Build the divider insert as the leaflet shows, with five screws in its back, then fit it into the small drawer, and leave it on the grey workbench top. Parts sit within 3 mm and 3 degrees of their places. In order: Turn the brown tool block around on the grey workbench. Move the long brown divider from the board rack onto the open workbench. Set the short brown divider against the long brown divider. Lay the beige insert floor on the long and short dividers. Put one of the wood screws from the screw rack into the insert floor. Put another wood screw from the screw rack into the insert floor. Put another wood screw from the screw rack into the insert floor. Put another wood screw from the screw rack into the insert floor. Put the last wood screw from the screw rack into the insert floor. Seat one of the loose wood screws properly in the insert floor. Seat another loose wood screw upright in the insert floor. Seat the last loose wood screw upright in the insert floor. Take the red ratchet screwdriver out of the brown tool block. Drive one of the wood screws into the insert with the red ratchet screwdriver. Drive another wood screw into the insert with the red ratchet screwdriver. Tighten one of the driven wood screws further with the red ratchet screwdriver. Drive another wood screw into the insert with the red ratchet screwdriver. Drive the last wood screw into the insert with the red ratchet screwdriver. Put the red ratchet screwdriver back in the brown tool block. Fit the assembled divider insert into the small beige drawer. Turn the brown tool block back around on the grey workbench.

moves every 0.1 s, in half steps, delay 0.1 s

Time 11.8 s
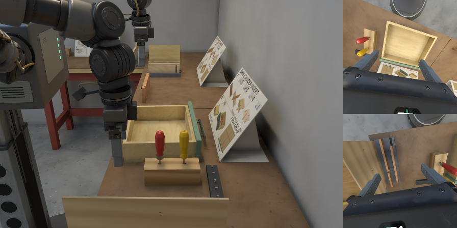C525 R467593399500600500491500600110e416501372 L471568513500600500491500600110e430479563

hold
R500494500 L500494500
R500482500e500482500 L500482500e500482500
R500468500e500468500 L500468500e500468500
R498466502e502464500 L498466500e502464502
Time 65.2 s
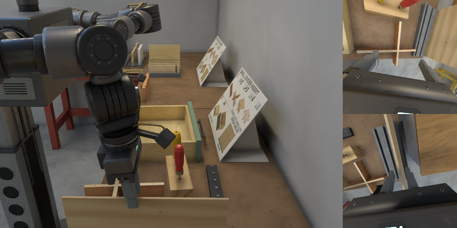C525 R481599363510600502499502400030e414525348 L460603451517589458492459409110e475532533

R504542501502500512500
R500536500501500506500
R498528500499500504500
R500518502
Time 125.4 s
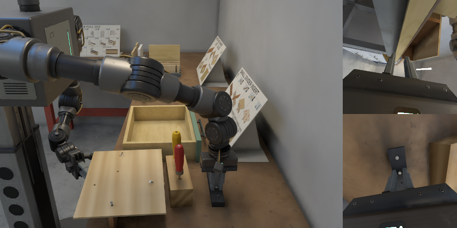C525 R535655440500600500400500493017e479557428 L420669474566500425500400500024e372636581

R500500498500500500484
hold
R500500500
hold
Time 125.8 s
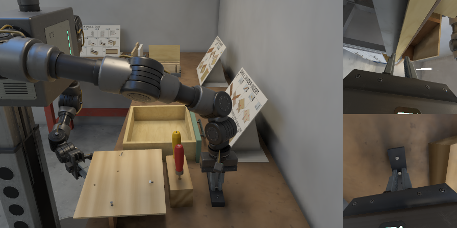C525 R535655440500600500400500493008e479557428 L420669474566500425500400500024e372636581

hold
hold
hold
hold
R500472500
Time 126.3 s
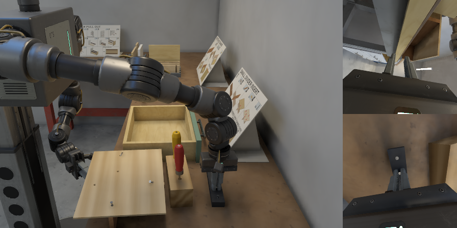C525 R535655440500600500400500493007e479557428 L420669474566500425500400500024e372636581

R498442500500498500500
R492408499500496500500
R482392500498494498500
R474374502497490496500
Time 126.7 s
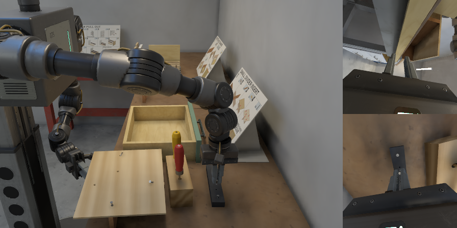C525 R534643440501600500400501491007e479545421 L420669474566500425500400500024e372636581

R466366505497488496500
R461364507497486496500
R453374511498482498500
R429396514500478502500
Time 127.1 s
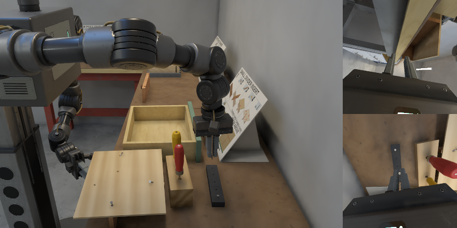C525 R528620441505600499401504484007e476530412 L420669474566500425500400500024e372636581

R403422515503476504500e460422447
R379450515505474507500e457436439
R367472514507474509500e460458441
R364502513505476509500
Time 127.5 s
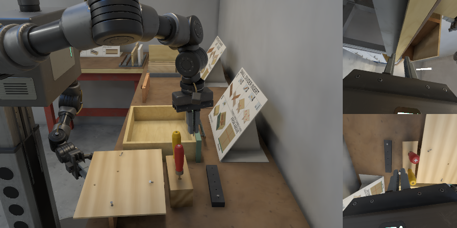C525 R511603444504600500405504469007e469514401 L420669474566500425500400500024e372636581

R370532510501478506500
R376560507499482504500
R382574506498484502500
R378580507498486502500e514546498
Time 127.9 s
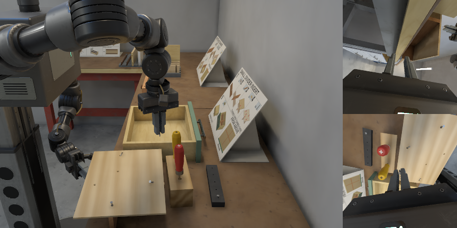C525 R486607446501600502411502455007e465515392 L420669474566500425500400500024e372636581

R376580507498486502500e522550513
R390576509498488502500e528556528
R411574510498490502500
R442568506498492500500
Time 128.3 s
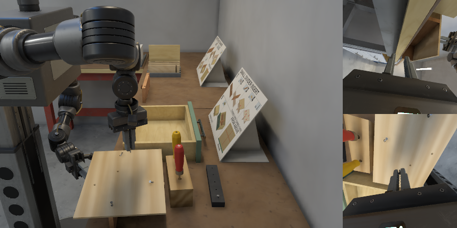C525 R463623447500600501415501447007e469525394 L420669474566500425500400499024e372636581

R470556502
R488536498
R495520497
hold
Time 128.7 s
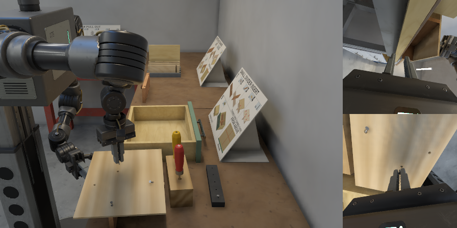C525 R455634448500600500417500444007e472536398 L420669474566500425500400500024e372636581

R500502500
hold
hold
hold
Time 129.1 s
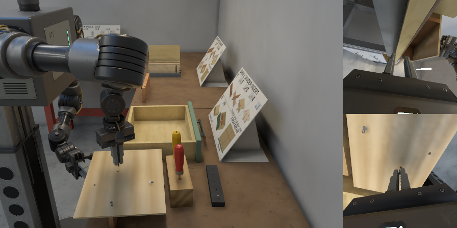C525 R454635448500600500417500444007e472537398 L420669474566500425500400500024e372636581

R496508501
R494516499
R494516499
R496512501
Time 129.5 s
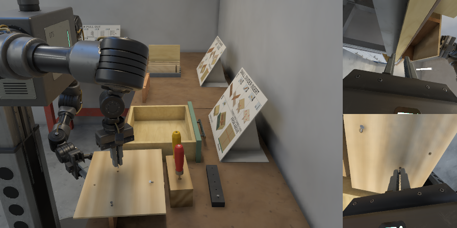C525 R454637448500600500417500444007e473539398 L420669474566500425500400500024e372636581

R498514500
R498518500
R498520502
R500516502
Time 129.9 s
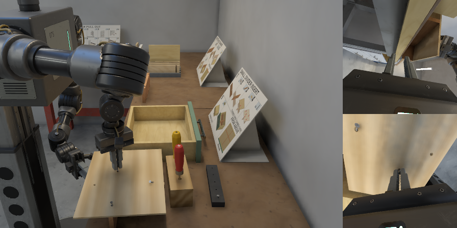C525 R453640448500600500417500444007e473542398 L420669474566500425500400500024e372636581

R500510502
hold
hold
R502508500502500502500
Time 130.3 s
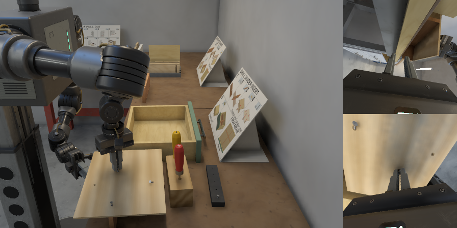C525 R453641448500600500417500444007e473544399 L420669474566500425500400500024e372636581

hold
hold
hold
R502504500
R502500498
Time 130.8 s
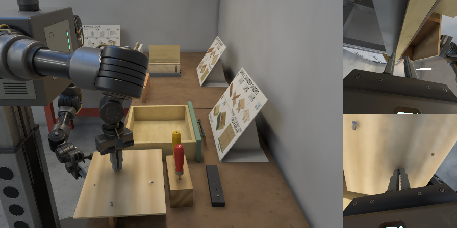C525 R453641448500600500417500444007e473544398 L420669474566500425500400500024e372636581

hold
hold
R498500500
R498500498
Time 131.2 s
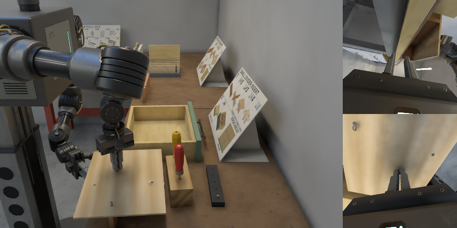C525 R453641448500600501417500444007e472544397 L420669474566500425500400500024e372636581

hold
R500502498
hold
R502500500
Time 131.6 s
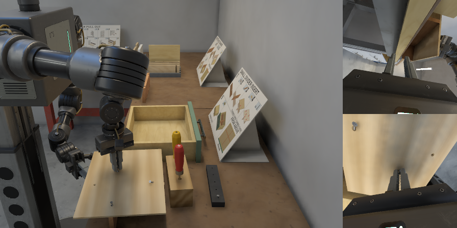C525 R453641448500600501417500444007e472544397 L420669474566500425500400500024e372636581

R502500502
R500500502
R498500502
R496500501
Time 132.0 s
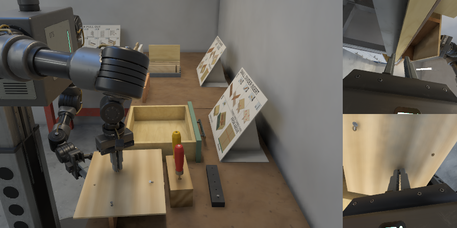C525 R453641448500600500417500444007e472544397 L420669474566500425500400500024e372636581

R498500498
hold
R500504498
R502508500
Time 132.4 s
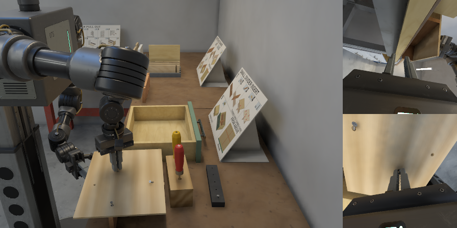C525 R453641448500600501417500444007e472544397 L420669474566500425500400500024e372636581

hold
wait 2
R502504500
R502502502
hold
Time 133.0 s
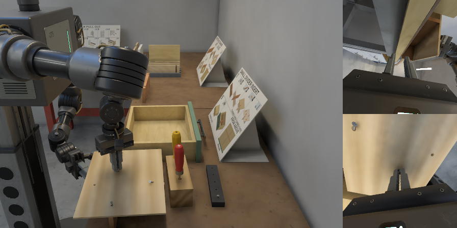C525 R453641448500600500417500444007e472544397 L420669474566500425500400500024e372636581

R501502504
R498502502
R496500501
R498500498
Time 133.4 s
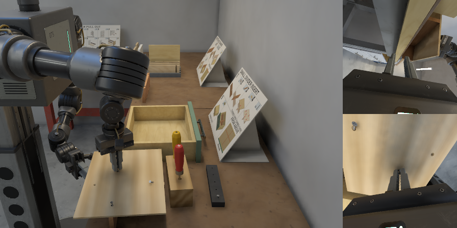C525 R453641448500600500417500444007e473544398 L420669474566500425500400500024e372636581

R499502496
R501500496
R504500499
R502500502
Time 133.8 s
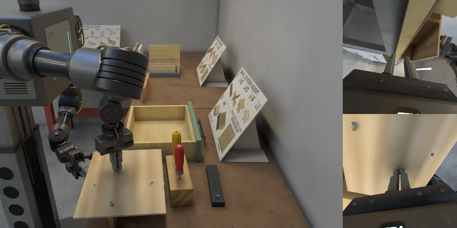C525 R453641448500600501417500444007e472544397 L420669474566500425500400500024e372636581

R501502506
R496502503
R494500501
R495500497e500492500
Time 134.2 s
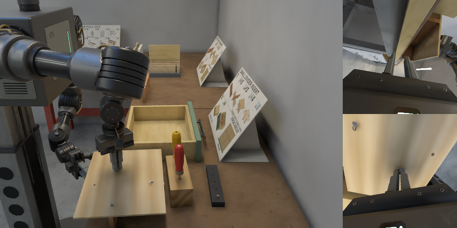C525 R453641448500600500417500444007e473544398 L420669474566500425500400500024e372636581

R497502494e499496496
R501504496
R502508498
hold
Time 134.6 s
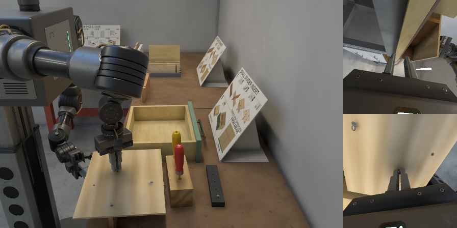C525 R453641448500600501417500444007e472543397 L420669474566500425500400500024e372636581

hold
R504504497
R506500499
R504502501
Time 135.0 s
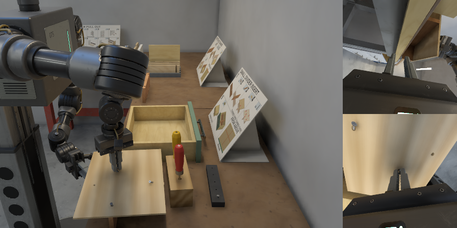C525 R453641448500600501417500444007e472543397 L420669474566500425500400500024e372636581

R502502502
R498502502
R498502500
R500502498
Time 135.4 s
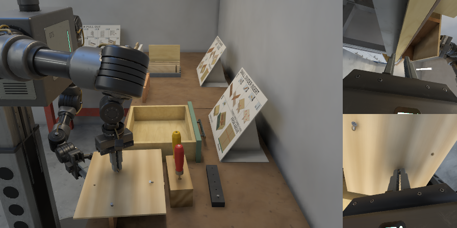C525 R453641448499600500417500444007e473543398 L420669474566500425500400500024e372636581

R501502496
R506502497
R506502499
R505502503
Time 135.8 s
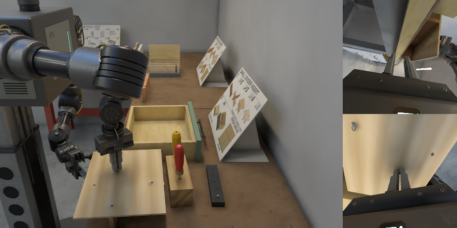C525 R453641448499600501417500444007e472543397 L420669474566500425500400500024e372636581

R501502506
R499502504
R494500503
R495500497
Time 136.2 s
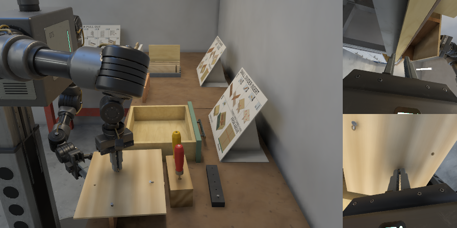C525 R453641448499600500417500444007e473543398 L420669474566500425500400500024e372636581

R499502494
R499504496
R500508500
hold
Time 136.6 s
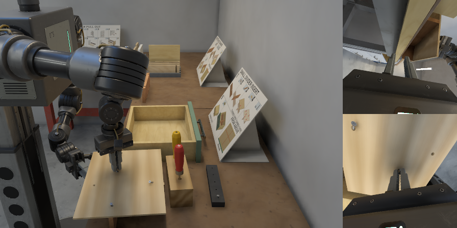C525 R453641448500600501417500444007e472543397 L420669474566500425500400500024e372636581

hold
hold
R502506500
hold
R504506501
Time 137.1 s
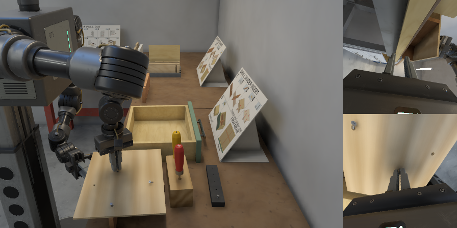C525 R452641448500600500417500444007e473544397 L420669474566500425500400500024e372636581

R504504501
R504506501
hold
R502508500
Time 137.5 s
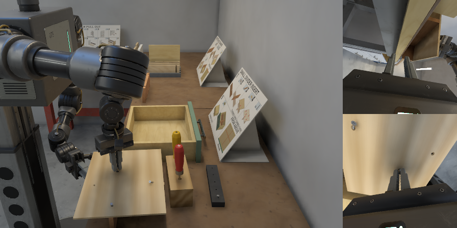C525 R453641448499600500417500444007e473543398 L420669474566500425500400500024e372636581

R502508500500508500500
R502508500500546500500
R502506502500588500500e501500506
R502508500500614500500
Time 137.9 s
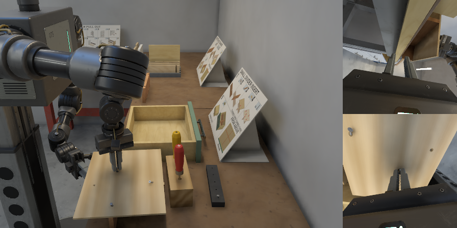C525 R453641448499600500408500461007e473544398 L420669474566500425500400500024e372636581

R502508500498620500500
R500508500498622500500
R500508498500614500517e503500504
R498508498500574502500
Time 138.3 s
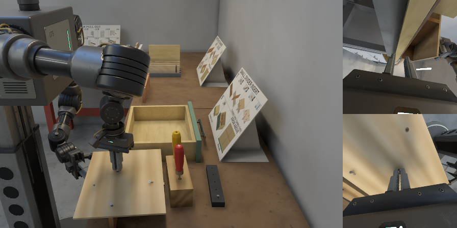C525 R453641448500600500408500539007e473543399 L420669474566500425500400500024e372635581

R498506498500534502500
R500504500
R502498500
R502482498
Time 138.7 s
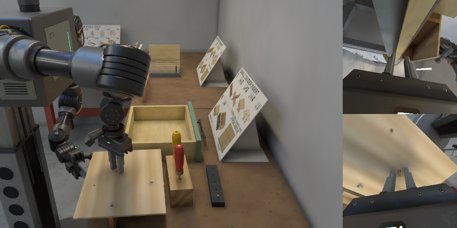C525 R453642448499600500420499560024e473543399 L420669474566501425500400499024e372636581

R502468498
R502468498
R498480500
R498490500
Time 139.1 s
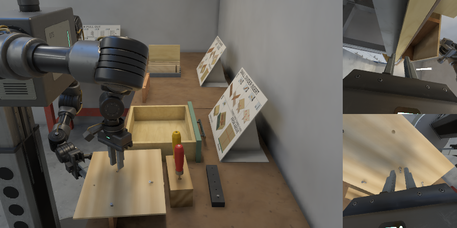C525 R453637448499600500420499560024e473539398 L420669474566500425500400500024e372636581

hold
hold
hold
hold
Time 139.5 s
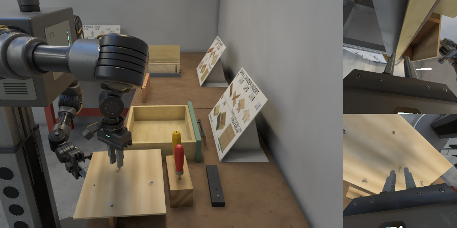C525 R453636448499600500420499560024e472538398 L420669474566500425500400500024e372636581

hold
R513470494500500500492
R530440486502498502500
R557424472505498503500
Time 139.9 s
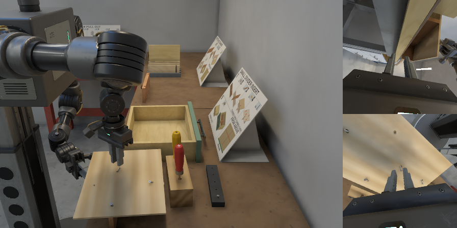C525 R456631447499600501420499559016e471532395 L420669474566500425500400500024e372636581

R575430459505496507500
R594434451505494509500
R602436449507494509500e457458455
R604436449507494509500e468458470
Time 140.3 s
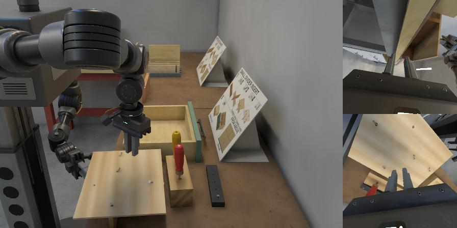C525 R470619439494600504418493557016e463524384 L420669474566500425500400499024e372636581

R602438448507492507500e481464491
R602446451505484503500e495470507
R607458459504474497500e512476529
R619484471500456488500e529486548
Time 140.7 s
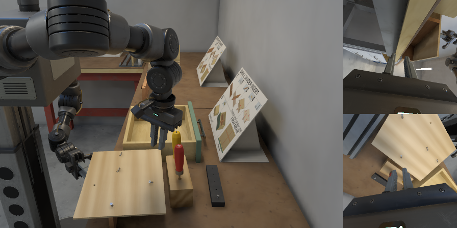C525 R491607429489599508414487549016e458517381 L420669474566500425500400500024e372636581

R629512482497442480500e541500561
R625544497495440478500
R614566506495446480500e551552564
R595590515494460487500e554574569
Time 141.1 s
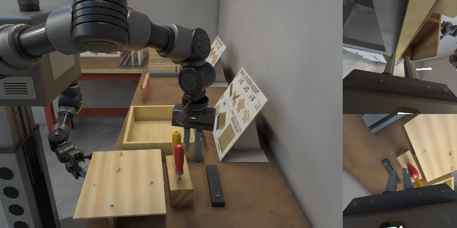C525 R515610426498600505401497516016e465517391 L420669474566500425500400500024e372636581

R579606517493472493500e553594577
R566616523494482499500e548600586
R556618527494486499500e539604592
R540606523496490499500e527598577
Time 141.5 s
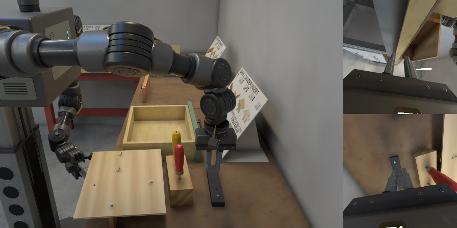C525 R532633430500600502400500496016e477538412 L420669474566501425500400500024e372636581

R522596513496494499500e514588561
R508576503e507568537
R502558500498498498500
R500534498
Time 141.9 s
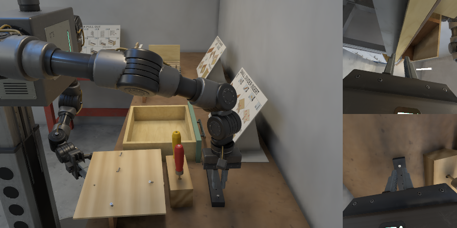C525 R535647431500600500400500494016e479550420 L420669474566500425500400500024e372636581

R500518500
R500508500
hold
hold
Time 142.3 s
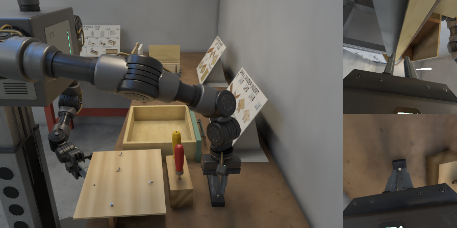C525 R535651431500600500400500493016e479554421 L420669474566500425500400500024e372636581

hold
hold
R499506496
R499512492
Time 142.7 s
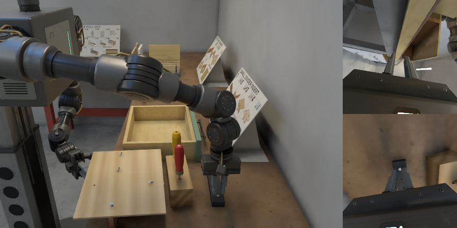C525 R535651431500600500400500493016e479554421 L420669474566500425500400500024e372636581

R497518492
R499518494
R499514496
hold
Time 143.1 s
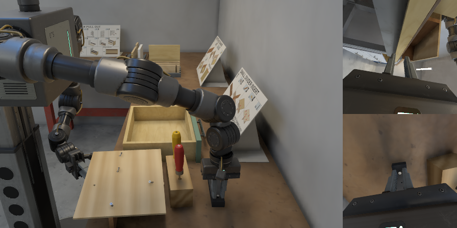C525 R535654430500600500400500493016e479556421 L420669474566500425500400500024e372636581

hold
R500498500500500500484
hold
hold
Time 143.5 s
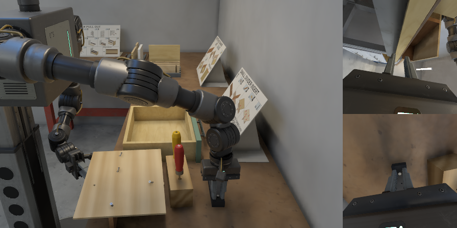C525 R535655430500600500400500493014e479557422 L420669474566500425500400500024e372636581

hold
hold
hold
R498482500
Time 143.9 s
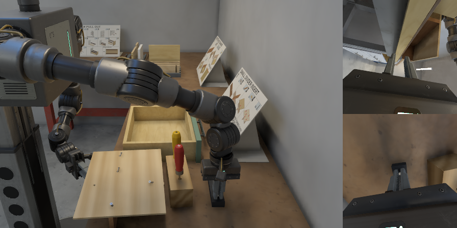C525 R535655430500600500400500493007e479557422 L420669474566500425500400500024e372636581

R496466501
R498462498
R500476500
R500490500
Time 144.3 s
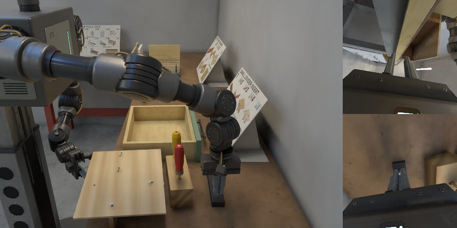C525 R534649429500600500400500493007e479553419 L420669474566500425500400500024e372636581

R500496500
hold
hold
R500500500
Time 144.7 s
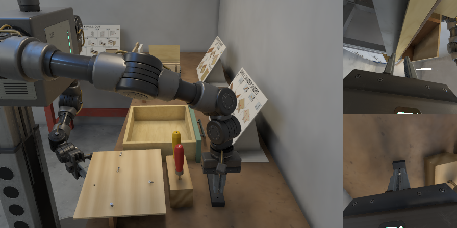C525 R534648429500600500400500493007e479552419 L420669474566500425500400500024e372636581

hold
hold
hold
R500496500 L500496500
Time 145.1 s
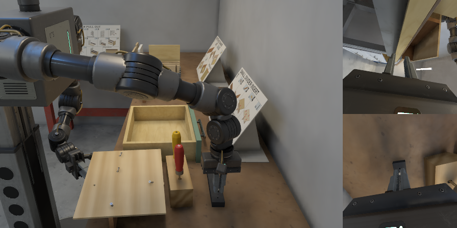C525 R535649429500600500400500493007e479552419 L420669474566500425500400500024e372636581

R500486500e500484498 L500488500e500488498
R500472500e500470498 L500474500e499472496
R500458500e500458498 L500460500e499458496
R498448500e499450496 L498446500e500454502
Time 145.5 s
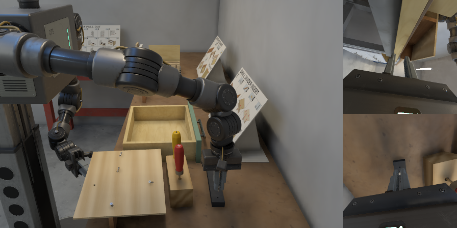C525 R535645429500600500400500493007e479549419 L420665474566500425500400500024e372633581

R498444500e499446496 L498442500e501454504
R500448500e500450498 L500448500e500454502
R500452500e500452500 L500452500e500454500
R500454500e500454500 L500454500e500456498
